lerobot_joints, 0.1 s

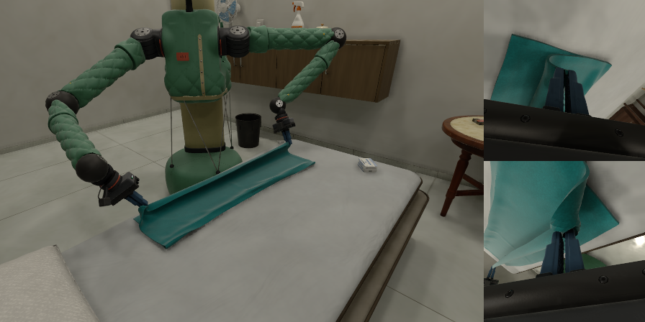R joints 62 34 -77 73 103 -74 -160, 848 -124 74, -24 52 -82, 11 -83 -55, 5. L joints 59 97 -120 143 0 -61 42, 327 497 70, 45 25 -86, 53 70 48, 4. Torso joints 375. Camera 1639 200 614, -90 3 -44, 4 100 -2
{"right_j1.pos": 62.0, "right_j2.pos": 33.7, "right_j3.pos": -77.0, "right_j4.pos": 73.2, "right_j5.pos": 103.4, "right_j6.pos": -73.9, "right_j7.pos": -160.1, "right_grip.pos": 4, "left_j1.pos": 59.2, "left_j2.pos": 97.0, "left_j3.pos": -120.1, "left_j4.pos": 143.0, "left_j5.pos": 0.3, "left_j6.pos": -61.5, "left_j7.pos": 42.4, "left_grip.pos": 4, "t1.pos": 375.0}

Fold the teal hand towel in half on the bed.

{"right_j1.pos": 64.3, "right_j2.pos": 32.8, "right_j3.pos": -78.1, "right_j4.pos": 72.6, "right_j5.pos": 103.5, "right_j6.pos": -74.0, "right_j7.pos": -154.8, "right_grip.pos": 0, "left_j1.pos": 60.4, "left_j2.pos": 99.6, "left_j3.pos": -117.0, "left_j4.pos": 143.5, "left_j5.pos": 6.1, "left_j6.pos": -59.5, "left_j7.pos": 37.5, "left_grip.pos": 0, "t1.pos": 374.7}
